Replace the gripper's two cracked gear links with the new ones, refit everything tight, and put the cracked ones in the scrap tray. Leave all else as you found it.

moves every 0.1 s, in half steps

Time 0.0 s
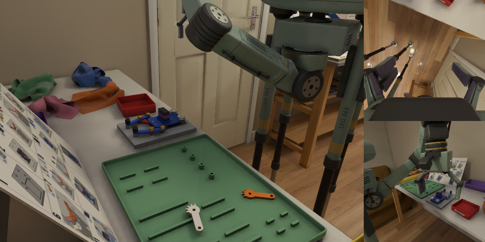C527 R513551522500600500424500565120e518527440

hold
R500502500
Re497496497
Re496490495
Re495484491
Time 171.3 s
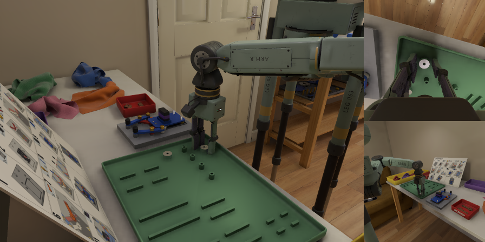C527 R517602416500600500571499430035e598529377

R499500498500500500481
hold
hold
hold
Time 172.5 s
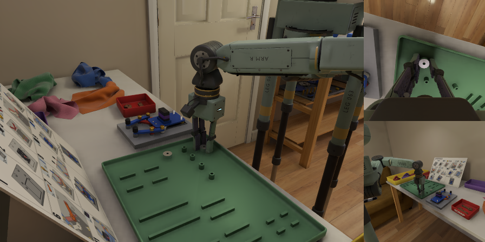C527 R517602416500600500571499430022e598529377

R501494502
R500486503500498500500
R495470512500488500500
R488454526500474500500e483476507
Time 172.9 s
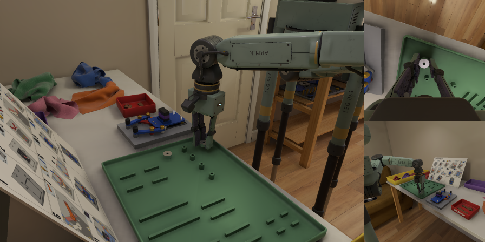C527 R517597418500600500575500434022e597527377

R477444547500454500500e460488503
R467446563500438500500e436502500
R461458580500424500500e416496507
R460472591500418500500e404498512
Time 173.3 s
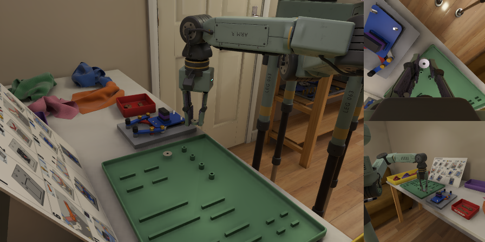C527 R510587432500600499597500475022e585525378

R461488592500416500500e405490519
R464502590503420500500e406502521
R468508576503430500500e421502522
R473514558501446502500e440496523
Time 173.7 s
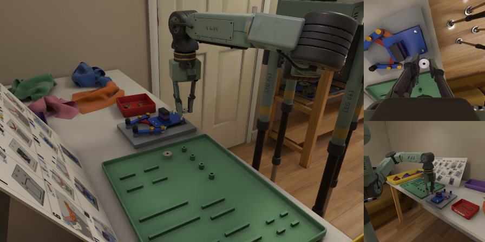C527 R503588449501600500596499527022e566525383

R482514534500466500500
R493516517500484500500
R498510504501494502500
R500506500
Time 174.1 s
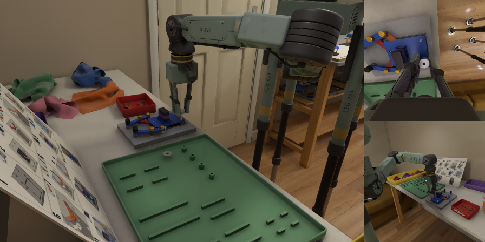C527 R501590452500600500593500538022e561524385

R500502500
R500502500
hold
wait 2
R500502500
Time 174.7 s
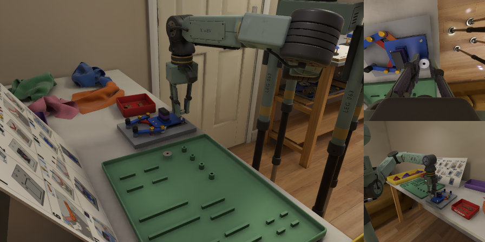C527 R501591452500600500593500538022e561524385

R502506499
R500508497
R500508497
R500506500
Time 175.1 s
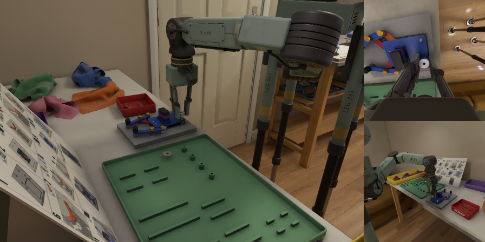C527 R501592452500600500593500538022e561524385

R501504502
hold
hold
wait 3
R500506500
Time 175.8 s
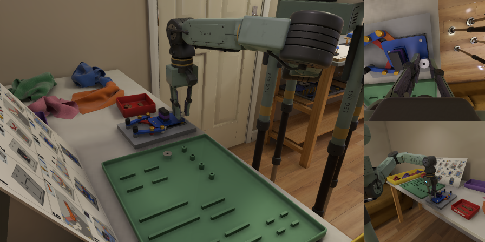C527 R501593452500600500593500538022e561525385

R500510497
R500510497
R499508498500508500500
R500504500500546500500
